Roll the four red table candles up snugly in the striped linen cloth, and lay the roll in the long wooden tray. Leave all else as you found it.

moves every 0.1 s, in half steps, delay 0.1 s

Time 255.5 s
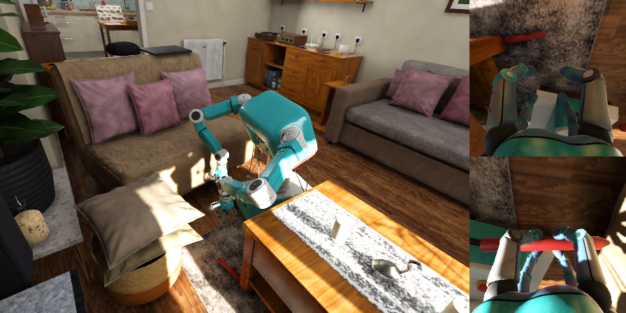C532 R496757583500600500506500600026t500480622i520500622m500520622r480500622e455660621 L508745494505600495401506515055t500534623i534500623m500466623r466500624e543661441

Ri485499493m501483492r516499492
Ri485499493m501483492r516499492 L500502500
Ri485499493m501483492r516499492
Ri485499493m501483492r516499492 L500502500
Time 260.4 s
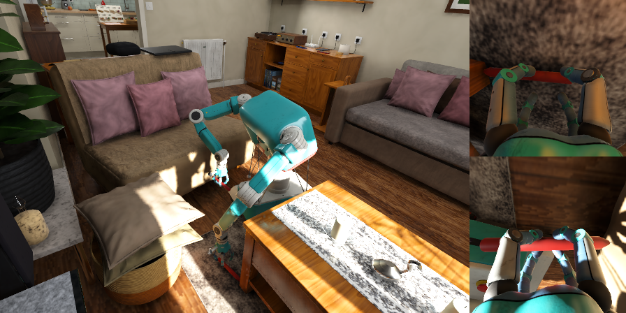C532 R496757583500600500506500600026t500480622i520500622m500520622r480500622e455660621 L508803472508598484400508500055t500534623i534500623m500466623r466500624e534687470

Ri484498492m503484492r515498492 L513532482t500499500i498500500m500501500r502500500
Ri485498493m503484492r515498492 L517536477502500500500t500498500i496500499m500504499r504500499
Ri485498493m503484492r515498492 L511530484t500493498i489500497m500511497r511500497
Ri484498493m503484493r515498493 L508524488502502502500t500497500i495500499m500505499r505500499
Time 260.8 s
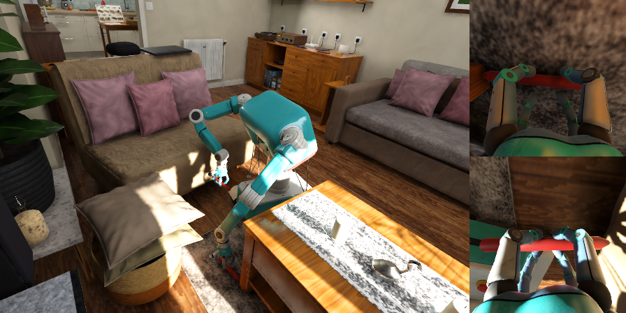C532 R496757583500600500506500600026t500480622i520500622m500520622r480500622e455660621 L510807470509598485400509500054t500534623i533500623m500466623r467500623e538692472

Ri484498493m503484493r515498493 L508520490t500500501i502500501m500498501r498500501
Ri484498493m503484493r515498493 L504516492t500502501
Ri484498492m503484492r515498492 Li504500501r496500501
Ri484498493m503484492r515498493
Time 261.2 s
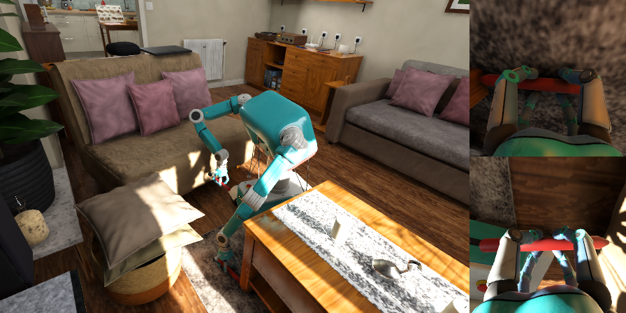C532 R496757583500600500506500600026t500480622i520500622m500520622r480500622e455660621 L512811468508599486400508501047t500531623i529500623m500471623r471500623e541695474

Ri484498492m503484492r515498493
Ri484498492m503484492r515498493 Lr497500501
Ri484498492m503484492r515498493 L498508498r496500501
Ri484498493m503484492r515498493 Lt500499500i499500500m500501500r498500501
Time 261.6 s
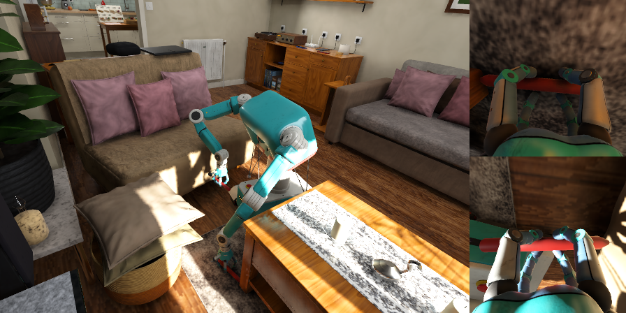C532 R496757583500600500506500600026t500480622i520500622m500520622r480500622e455660621 L512811467508599486400508501050t500532623i532500623m500468623r470500623e541695474

Ri484498493m503484492r515498493 L498510498t500491500i490500500m500510500r508500501
Ri484498492m503484492r515498493 Lt500488500i488500500m500512500r511500501
Ri484498492m503484492r515498493 Lt500488500i487500500m500513500r511500501
Ri484498492m503484492r515498493 Lt500489500i488500500m500512500r511500500
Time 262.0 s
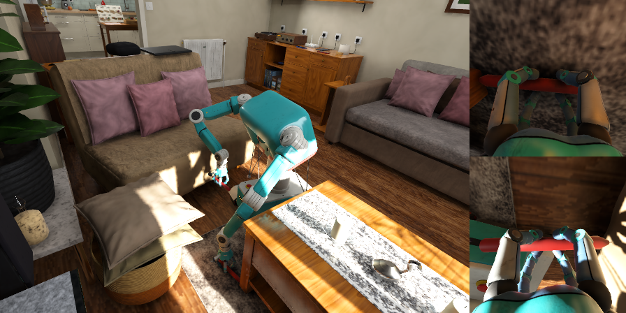C532 R496757583500600500506500600026t500480622i520500622m500520622r480500622e455660621 L512811468508599486400508501040t500527623i527500624m500473624r473500623e541696475

Ri484498492m503484492r515498493 L500508496t500497498i495500497m500506497r504500498
Ri484498492m503484492r515498493 Lt500492495i488500493m500513492r511500494
Rt500511494i484498492m503484492r515498493 Lt500487492i482500489m500520488r518500490
Ri484498492m503484492r515498493 Lm500519490r517500491
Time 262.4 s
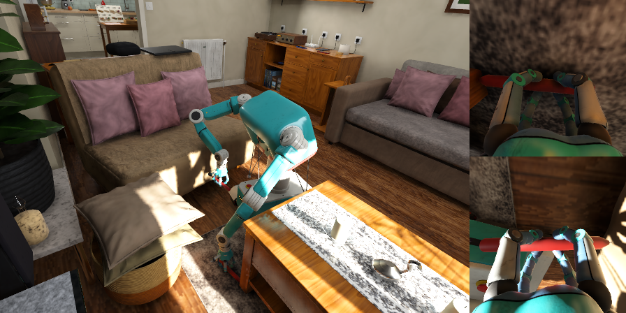C532 R496757583500600500506500600026t500480622i520500622m500520622r480500622e455660621 L512812467508599486400508501029t500521623i521500623m500479624r479500623e541696475

Ri484498492m503484492r515498493 Lt500488494m500518491r516500492
Ri484498492m503484492r515498493
Ri484498492m503484492r515498493 Lt500489494
Ri484498492m503484492r515498493
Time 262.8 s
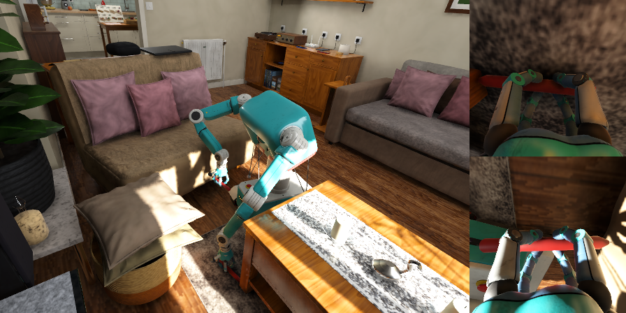C532 R496757583500600500506500600026t500480622i520500622m500520622r480500622e455660621 L512812467508599486400508501027t500520623i520500622m500480623r480500622e541696475

Ri484498492m503484492r515498493 L494498502
Ri484498492m503484492r515498493 L486488510500498498500
Ri484498492m503484492r515498493 L477480521
Ri484498492m503484492r515498493 L473478531500500498500
